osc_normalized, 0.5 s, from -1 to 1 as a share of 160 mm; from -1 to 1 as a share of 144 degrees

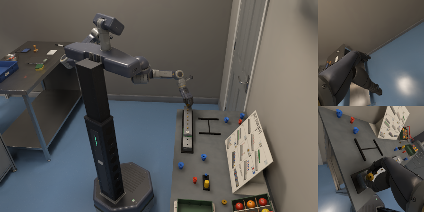R 464 -341 933, 1 0 -100, -40 -92 -1, 17, tips 15 31 124, 24 62 125, 7 64 125, -10 42 56, -22 41 52. L 425 451 1184, 0 -1 -100, -82 -57 0, 96, tips 15 12 123, 21 -106 124, 4 -106 125, -13 -107 122, -28 -104 102. Base. Camera -975 -1103 2023, 67 48 -56, 57 -82 -2

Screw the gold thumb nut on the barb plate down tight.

[0.000, -0.010, -0.004, 0.001, 0.001, -0.435, 0.95, 0.000, 0.000, 0.000, 0.000, 0.000, 0.000, 0.000, 0.000, 0.000, 0.000, 0.000, 0.000, 0.000, 0.000, 0.000, 0.000, 0.000, 0.000, 0.000, 0.000, 0.000, -1.00, 0.000, 0.000, 0.000, 0.000, 0.000, 0.000, 0.000, 0.000, 0.000, 0.000, 0.000, 0.000, 0.000, 0.000, 0.000, 0.000, 0.000, 0.000]
